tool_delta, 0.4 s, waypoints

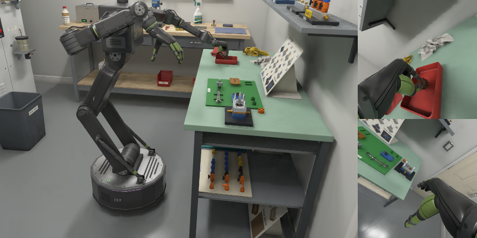R -43 351 1277, 1 100 -1, 99 -1 -13, 96, tips 15 -12 123, 21 106 124, 4 106 125, -13 107 122, -28 104 102. L 356 574 2237, 37 92 14, -86 39 -32, 1, tips 15 -35 125, 16 -57 125, 6 -46 63, -10 -44 56, -22 -42 51. Base. Camera 1489, 1 44 90, 100 -2 0

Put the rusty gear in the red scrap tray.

R500500500500500500500 L500500499499500500510t500508500i499491500m500501502r500501501l501501502 B500501500
